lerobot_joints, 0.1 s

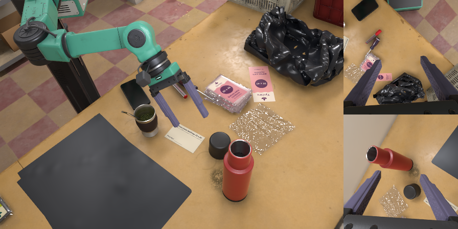R joints 56 87 -54 89 57 -67 -66, 493 -629 283, 42 -47 -77, -83 14 -54, 80. L joints 113 -5 -70 63 103 -115 75, 445 -78 429, 0 0 -100, 0 100 0, 80. Torso joints 756. Camera 517 -1057 856, -9 61 -79, 99 -1 -12
{"right_j1.pos": 55.9, "right_j2.pos": 87.0, "right_j3.pos": -53.5, "right_j4.pos": 88.6, "right_j5.pos": 56.7, "right_j6.pos": -67.4, "right_j7.pos": -66.4, "right_grip.pos": 100, "left_j1.pos": 112.6, "left_j2.pos": -5.3, "left_j3.pos": -70.1, "left_j4.pos": 62.8, "left_j5.pos": 103.4, "left_j6.pos": -115.1, "left_j7.pos": 75.1, "left_grip.pos": 100, "t1.pos": 756.4}

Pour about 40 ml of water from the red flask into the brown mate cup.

{"right_j1.pos": 77.3, "right_j2.pos": 82.5, "right_j3.pos": -79.0, "right_j4.pos": 84.5, "right_j5.pos": 41.5, "right_j6.pos": -63.2, "right_j7.pos": -78.5, "right_grip.pos": 100, "left_j1.pos": 113.1, "left_j2.pos": -5.4, "left_j3.pos": -70.5, "left_j4.pos": 62.2, "left_j5.pos": 104.0, "left_j6.pos": -115.0, "left_j7.pos": 74.8, "left_grip.pos": 100, "t1.pos": 754.8}
